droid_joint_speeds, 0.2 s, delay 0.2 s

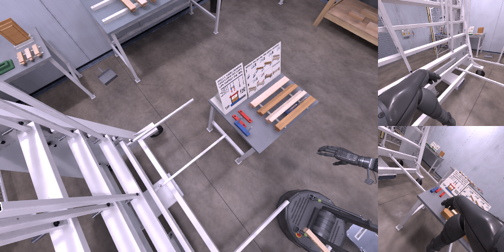R joints 8 19 -15 120 3 -74 23, 466 -199 243, 25 0 -97, 97 0 25, 96, tips 15 -12 123, 21 106 124, 4 106 125, -13 107 122, -28 104 102. L joints 9 16 31 129 21 -90 35, 427 404 364, 47 -27 -84, -70 -69 -17, 96, tips 15 12 123, 21 -106 124, 4 -106 125, -13 -107 122, -28 -104 102. Torso joints 391. Base. Camera 991 415 1255, 27 -28 -92, -81 -59 -6

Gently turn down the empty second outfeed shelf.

[0.00, 0.00, 0.00, 0.00, 0.00, 0.00, 0.00, 0.00, 0.000, 0.000, 0.000, 0.000, 0.000, 0.000, 0.000, 0.000, 0.000, 0.000, 0.000, 0.000, 0.000, 0.000, 0.000, 0.15, 0.11, 0.81, 0.03, 0.17, -0.12, 0.30, 0.00, 0.000, 0.000, 0.000, 0.000, 0.000, 0.000, 0.000, 0.000, 0.000, 0.000, 0.000, 0.000, 0.000, 0.000, 0.000, 0.000, 0.000, 0.000, 0.00]
